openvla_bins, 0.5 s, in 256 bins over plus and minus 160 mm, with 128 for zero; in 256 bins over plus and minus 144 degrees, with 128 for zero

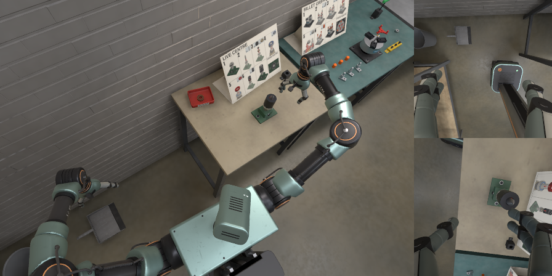R 407 -207 1185, -5 40 91, -72 -65 25, 81, tips 0 -49 145, 12 49 147, -12 49 147. L -441 228 997, -3 41 91, 88 -42 23, 126, tips 0 75 145, 12 -74 147, -12 -74 147. Base. Camera 1248, 4 -41 -91

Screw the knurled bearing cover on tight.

165 145 87 128 128 128 238 128 113 128 128 142 128 128 142 128 128 128 128 128 128 128 255 128 128 128 128 128 128 128 128 128 128 128 128
